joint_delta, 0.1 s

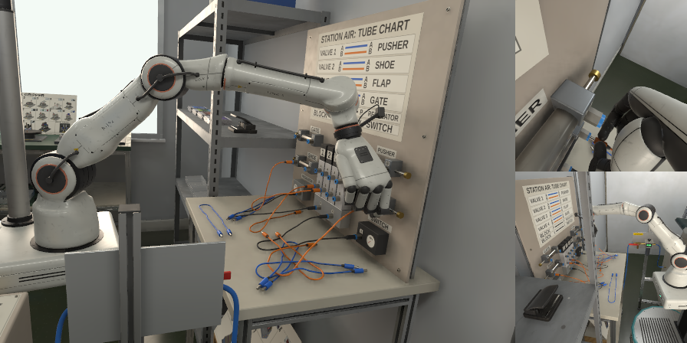R joints 27 39 59 -38 77 59, 727 -371 1018, 27 26 -93, -11 -95 -29, 0, tips 25 53 154, 26 78 157, 9 64 89, -15 62 79, -31 59 72. Torso joints 469. Base. Camera 74 -988 1311, 46 85 -24, 88 -46 8

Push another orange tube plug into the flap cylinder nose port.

R499505493498504498500t501510495i501491495m500500500r500500500l501500500
